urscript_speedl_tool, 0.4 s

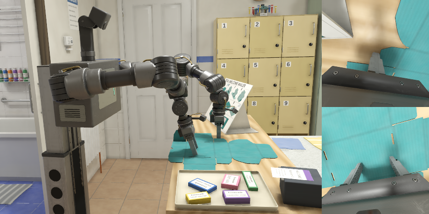R 143 455 1247, 31 95 -5, -14 0 -99, 79. L 291 460 1450, 0 100 0, -15 0 -99, 0. Base. Camera 472, -1 20 98, 100 3 0

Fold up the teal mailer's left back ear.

speedl(in_tool([0.000, 0.000, 0.000, 0.00, 0.00, 0.00]), a=5) # right
rq_move(71) # right
speedl(in_tool([0.001, 0.004, -0.020, -0.18, 0.00, 0.00]), a=5) # left
rq_move(255) # left
set_base([0.000, 0.000, 0.000])
